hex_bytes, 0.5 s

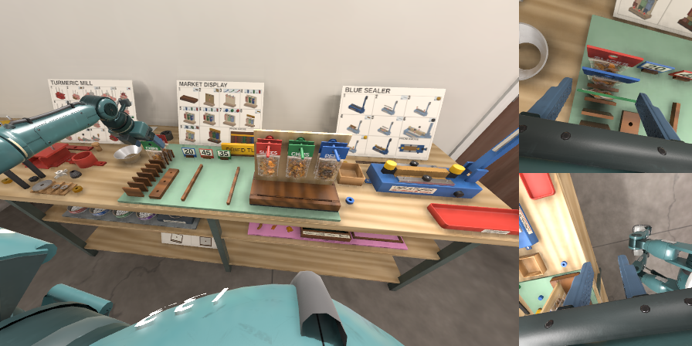R 413 155 160, 0 100 -1, -10 -1 -99, 35. L -424 364 572, 5 87 50, 99 0 -10, 88. Base. Head 14 42. Camera 487, 0 67 74, 100 0 0

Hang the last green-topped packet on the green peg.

800800800800800800AEB80080D814800800800719800800800800800
